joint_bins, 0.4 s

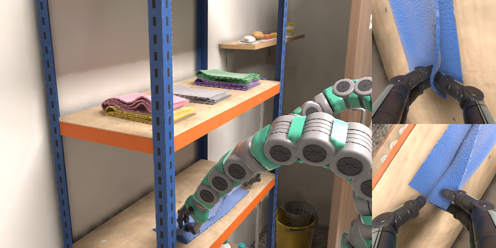R joints 22 1 23 33 135 -8 153, 541 -320 992, 56 19 -81, 68 45 58, 24, tips 0 -21 145, 12 20 146, -12 20 147. L joints -11 5 12 29 -8 6 -28, 646 80 989, 49 -33 -81, -67 45 -59, 0, tips 0 6 145, 12 -3 147, -12 -7 148. Camera 246 1157 1671, 33 -90 -28, -94 -34 -1

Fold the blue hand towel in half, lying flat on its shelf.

136 129 135 127 122 124 117 49 128 128 128 128 128 128 128 128 128 128 128 128 128 128 128 128 0 128 128 128 128 128 128 128 128 128
